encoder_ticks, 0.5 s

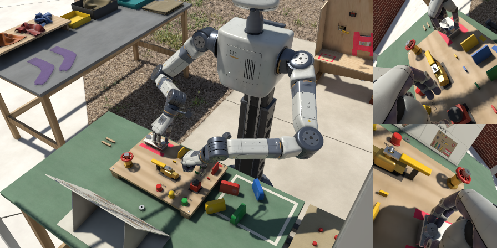R joints 10 44 -35 131 10 -89 61, 433 -224 924, 0 -1 -100, 98 -22 0, 22, tips 13 29 124, 23 66 125, 6 66 125, -10 40 64, -22 39 58. L joints 64 29 -69 85 92 -67 -43, 550 30 992, 0 -1 -100, 0 100 -1, 41, tips 15 -19 124, 24 -75 126, 7 -74 125, -10 -40 66, -22 -39 60. Torso joints 789. Base. Camera 1295 532 2013, -61 -44 -65, -57 82 -3
2160,2552,1654,3541,2163,1033,2739,22,13,29,124,23,66,125,6,66,125,-10,40,64,-22,39,58,2781,2375,1263,3014,3091,1287,1559,41,15,-19,124,24,-75,126,7,-74,125,-10,-40,66,-22,-39,60,789,0,0,2048

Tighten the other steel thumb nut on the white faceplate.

2261,2777,1583,3447,2670,1466,2114,26,15,27,124,23,69,126,6,67,125,-10,40,66,-21,39,59,2781,2376,1264,3014,3092,1287,1557,41,15,-19,124,24,-75,125,7,-74,125,-10,-40,66,-21,-39,60,789,0,0,2048
